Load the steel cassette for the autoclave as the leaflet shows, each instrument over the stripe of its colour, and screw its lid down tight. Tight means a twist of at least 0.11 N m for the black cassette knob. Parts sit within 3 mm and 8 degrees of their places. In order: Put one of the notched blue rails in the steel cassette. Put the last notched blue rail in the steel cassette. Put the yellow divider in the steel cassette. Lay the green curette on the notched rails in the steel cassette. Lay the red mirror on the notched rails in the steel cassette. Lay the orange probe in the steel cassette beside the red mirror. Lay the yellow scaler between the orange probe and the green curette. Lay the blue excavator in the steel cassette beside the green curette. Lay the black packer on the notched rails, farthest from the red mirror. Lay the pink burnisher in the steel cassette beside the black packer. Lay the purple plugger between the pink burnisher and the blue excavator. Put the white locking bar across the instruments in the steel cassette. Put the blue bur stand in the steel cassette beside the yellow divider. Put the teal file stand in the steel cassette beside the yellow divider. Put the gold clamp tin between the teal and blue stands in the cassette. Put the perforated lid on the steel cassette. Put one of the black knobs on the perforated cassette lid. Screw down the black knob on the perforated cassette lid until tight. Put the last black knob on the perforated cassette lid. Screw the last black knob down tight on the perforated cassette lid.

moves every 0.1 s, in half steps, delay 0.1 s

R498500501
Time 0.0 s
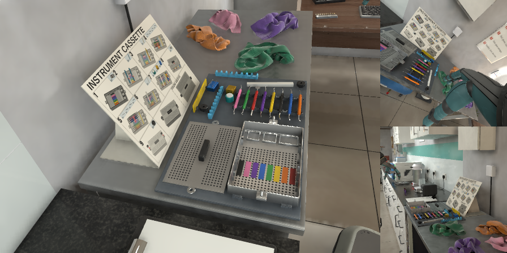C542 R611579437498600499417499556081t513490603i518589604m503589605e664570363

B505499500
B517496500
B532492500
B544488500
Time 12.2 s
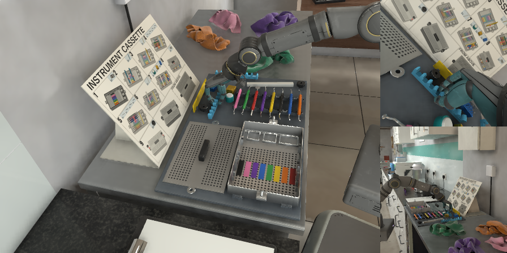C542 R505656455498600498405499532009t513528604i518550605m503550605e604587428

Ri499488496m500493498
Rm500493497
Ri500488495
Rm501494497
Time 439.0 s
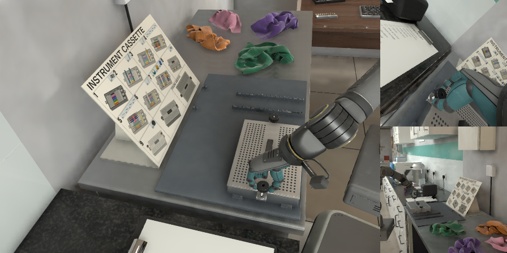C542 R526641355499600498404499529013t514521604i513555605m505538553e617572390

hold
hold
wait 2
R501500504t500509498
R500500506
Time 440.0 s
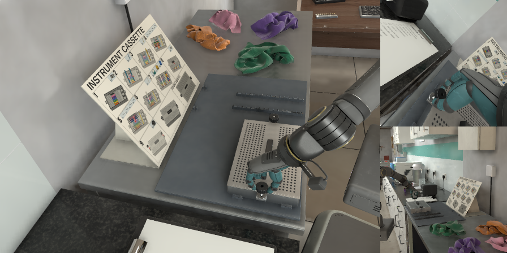C542 R526643356499600498404499529013t514521604i513555605m505538553e616572390

R500504503
R500504503
R500504503
R500504503t499509498i501491498
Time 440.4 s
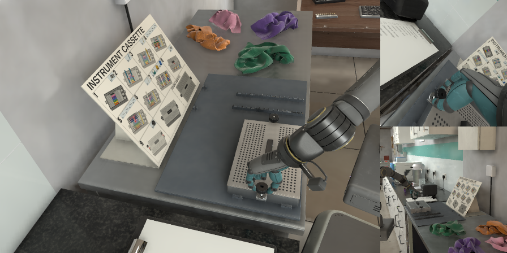C542 R526643356499600498404499529013t514521604i513555605m505538553e616572390

R500504503
R500504503
R500504503
R500504503
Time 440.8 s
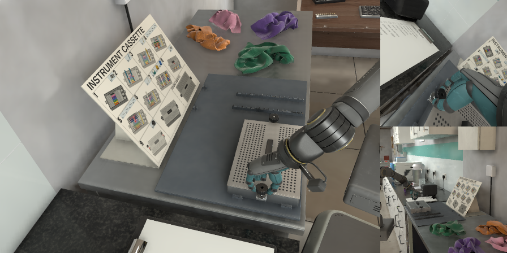C542 R526644356499600498404499529013t514521604i513555606m505538553e616572389

R500504503
R500504503
R500498503
hold
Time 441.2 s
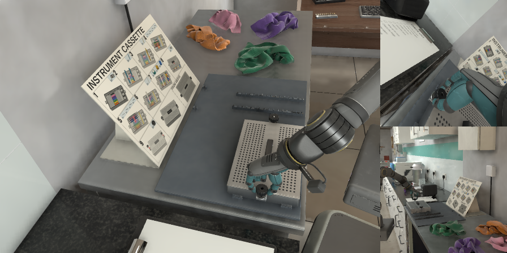C542 R526645356499600498404499529013t514521604i513555606m505538553e615572389

hold
hold
hold
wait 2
R500500503
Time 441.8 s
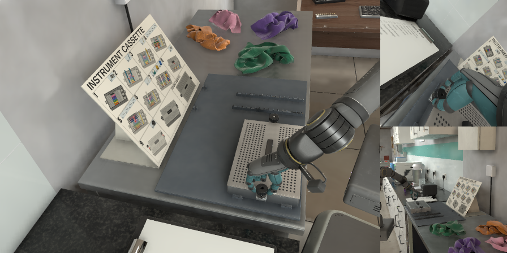C542 R526644356499600498404499529013t514521604i513555606m505538553e615572389

R501502502
hold
R501502502
R500502503
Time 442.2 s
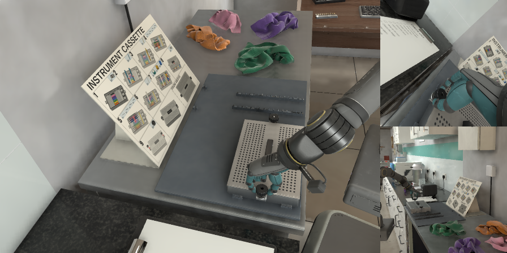C542 R526645356499600498404499529013t513521604i513555606m505538553e615572389

R501504504
hold
R501502504
R500502503
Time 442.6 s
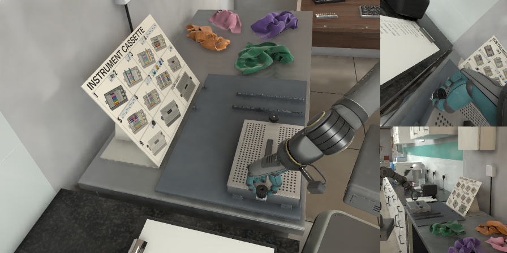C542 R526645356499600498404499529013t513521604i513555606m505538553e615572389

R500502503
R500504503
R500498503
hold
hold
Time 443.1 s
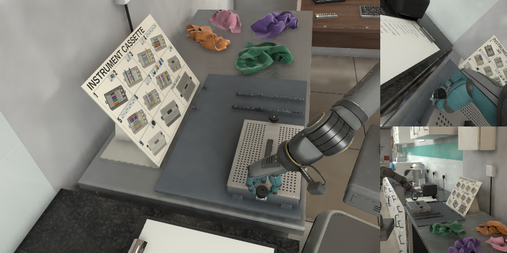C542 R526646355499600498404499529013t513521604i513555606m505538553e615572389

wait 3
Rt501509498
Rt500499500i500501500m500500501
Rt500495500i500505500m500500502
Rt496496500i504504500m500500503
Rt490499500i509501500
Rt486504500i514496500m500500502
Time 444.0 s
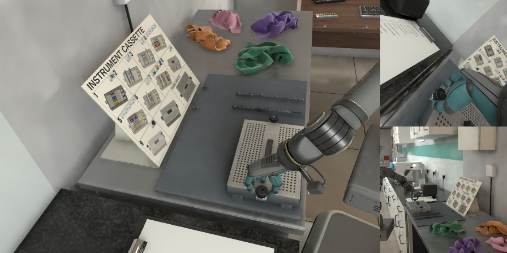C542 R526646356499600498404499529018t512517604i515559606m505538555e615572389

Rt487507500i512494500
Rt493508500i505493500m500500502
Rt501510500i498490499
Rt508512499i494488497
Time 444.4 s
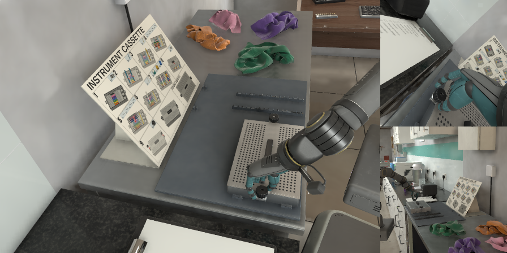C542 R526646356499600498404499529009t498524604i528552606m505538557e615572389

Rt510508499i494491497
Rt510507499
Rt510506499i495494497
Rt510507498i494493497
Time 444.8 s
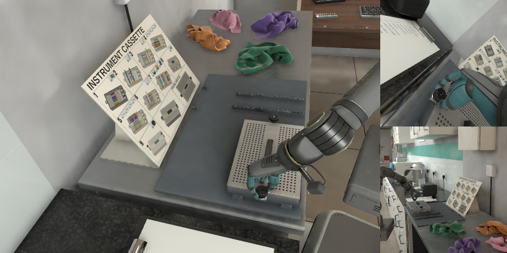C542 R526646356499600498404499529006t501525604i525549605m505538558e615572389

R501498502t511507498i494493497m500500501
Rt511508498i493493497
Rt511509498i494492497
Rt510510497i494491497
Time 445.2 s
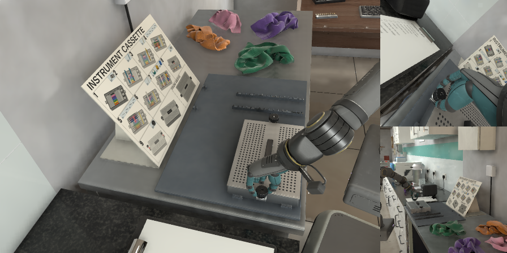C542 R526646356499600498404499529011t507522604i519553606m505538559e615572389

Rt509511497
Rt505500500i496500500
Rt503497500i498503500
Rt502495500i499504500
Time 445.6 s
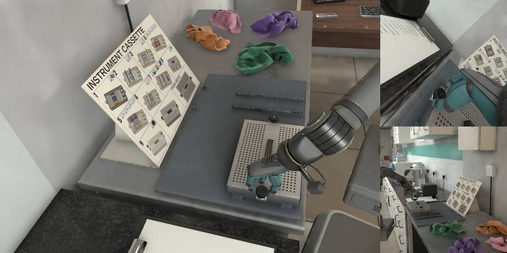C542 R526646356499600498404499529014t514520605i513556606m505538559e615572389

Rt499496499i501503499
Rt493498500i507501500
Rt486503500i513498500
Rt484507500i514494500
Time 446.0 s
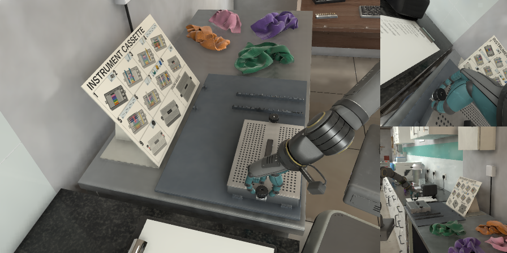C542 R526646356499600498404499529019t511517604i516559606m505538559e615572389

Rt489508500i509493500
Rt498509499i502491499
Rt506511499i496489498
Rt509512499i493488497
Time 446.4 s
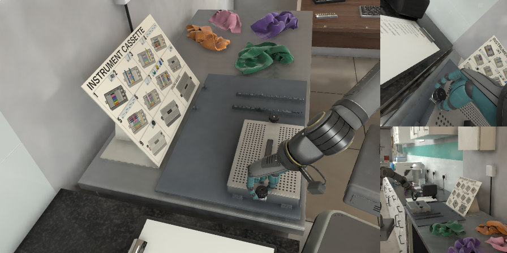C542 R526646356499600498404499529006t499525604i527550606m505538559e615572389

Rt509507500i494492498
Rt509506499
R500500503t510506499i494493497
Rt511506498i494493496
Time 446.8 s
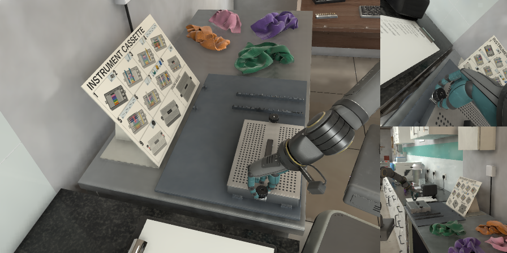C542 R526646356499600498404499529006t501525604i525550606m505538559e615572389

Rt511507498i493493496
Rt511508497i493492496
Rt511510497i494491497
Rt510511497i495490497
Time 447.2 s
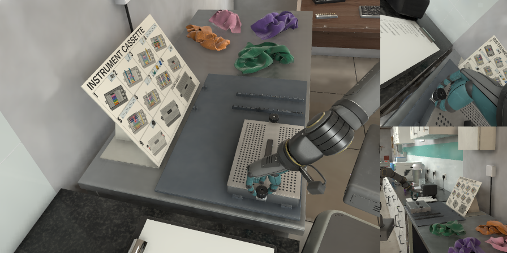C542 R526646356499600498404499529012t508522604i518554606m505538559e615572389

hold
Rt504499500i498501500
Rt502496500i499504500
Rt501496500
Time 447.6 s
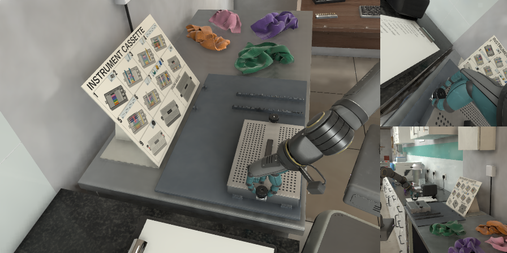C542 R526646356499600498404499529014t514520604i512556606m505538559e615572389

Rt495497500i504502500
Rt488500500i511499500
Rt484505500i515495500
Rt486507500i512494500
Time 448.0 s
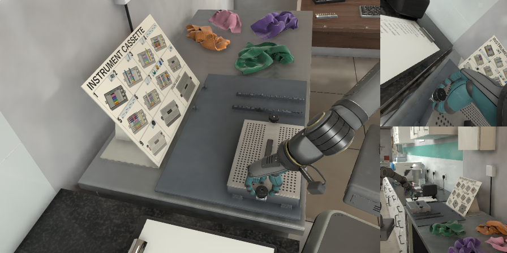C542 R526646356499600498404499529018t507517605i519558606m505538559e615572389

Rt495509499i505492499
Rt503511499i497490498
Rt509512498i494488497
Rt510507500i494491498
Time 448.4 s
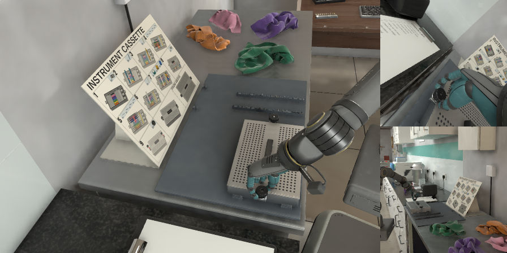C542 R526646356499600498404499529005t499526604i527550605m505538559e615572389

hold
Rt510507499i494492497
Rt510507498i493492496
Rt511508497i493492496
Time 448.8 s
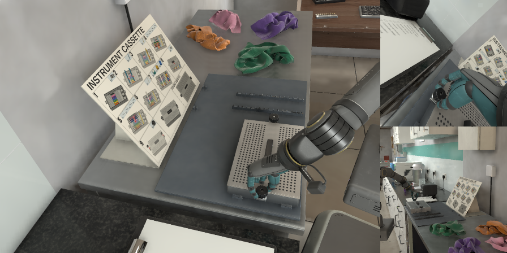C542 R526646356499600498404499529007t502524605i525551606m505538559e615572389

Rt511509497i493492496
Rt511510497i494491497
Rt510511497i494490497
hold
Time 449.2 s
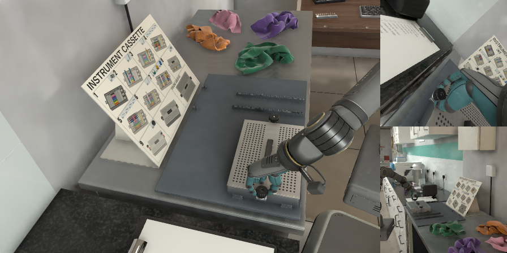C542 R526646356499600498404499529013t510520604i517555606m505538559e615572389

Rt504501500i497500500
Rt502497500i498503500
Rt501496500i499504500
Rt498497499i502503499
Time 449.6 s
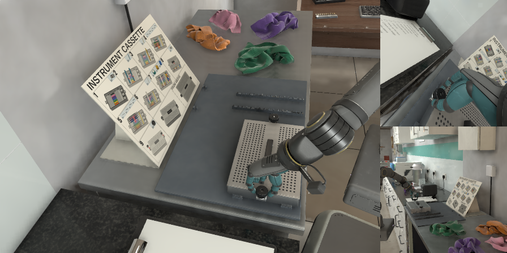C542 R526646356499600498404499529016t514519605i513557606m505538559e615572389

Rt491499500i508501500
Rt485504500i513497500
Rt485507500i514494500
Rt491508500i508492500
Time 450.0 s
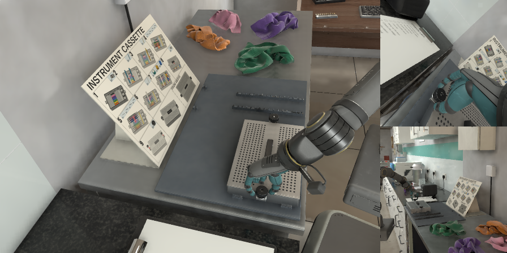C542 R526646356499600498404499529017t504518605i523558606m505538559e615572389

Rt500510500i501490499
Rt507511499i495488498
Rt509511499i493489497
Rt509507499i494493497
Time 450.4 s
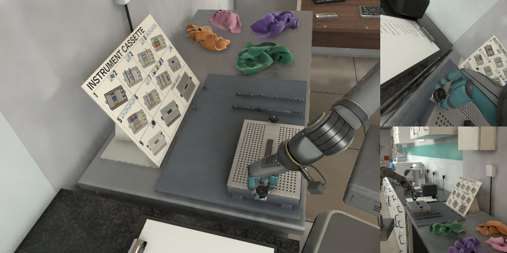C542 R526646356499600498404499529004t500526604i527548606m505538559e615572389

Rt509506499
Rt510506499i494493497
Rt511507498i494493497
Rt511508498i493493497
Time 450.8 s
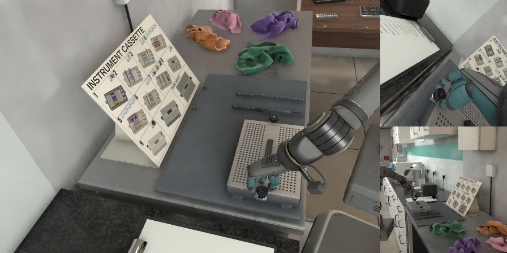C542 R526646356499600498404499529007t503524605i523551606m505538559e615572389

Rt511509497i493492497
Rt510510497i494491497
Rt509511497i496490497
hold
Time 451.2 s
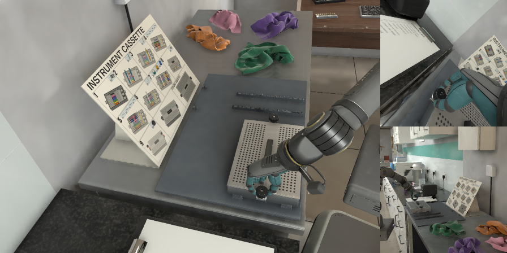C542 R526646356499600498404499529012t511521605i515554606m505538559e615572389

Rt503498500i498502500
Rt501495500i498505500
Rt500495499i500505499
Rt494497499i506502499
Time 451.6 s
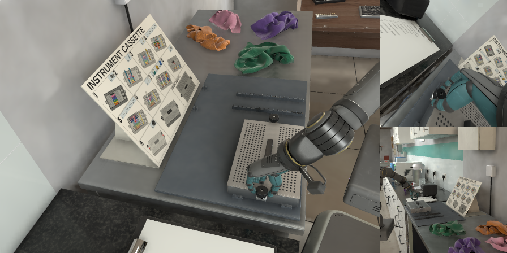C542 R526646356499600498404499529016t515519605i512558606m505538559e615572389

Rt487502500i512499500
Rt484506500i515494500
Rt488508500i510493500
Rt496509499i503492499
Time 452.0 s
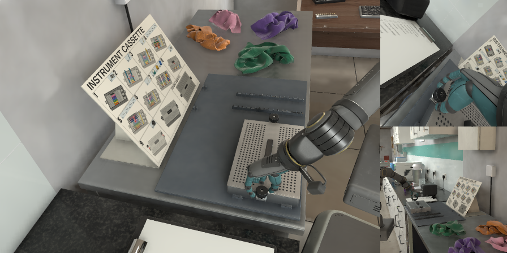C542 R526646356499600498404499529014t501520604i526556606m505538559e615572389

Rt504511499i496490498
Rt509511499i494488497
Rt510507500i495492498
Ri495493498
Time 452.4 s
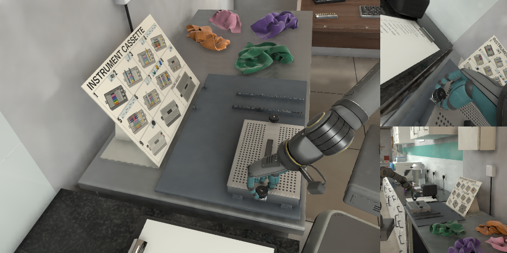C542 R526646356499600498404499529004t500527604i526549605m505538559e615572389

Rt510506499i494493498
Rt510506498i493493497
Rt511507498i493493497
Rt511508497i493492496
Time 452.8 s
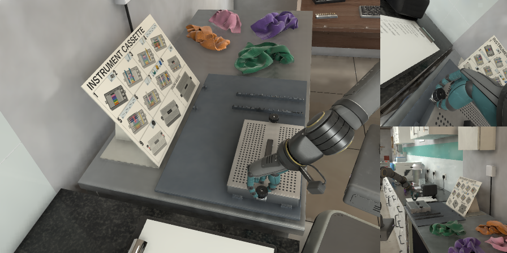C542 R526646356499600498404499529008t504524604i522551606m505538559e615572389

Rt511509497i494491496
Rt510510497i495490497
Rt509511497
Rt504500500i497501500
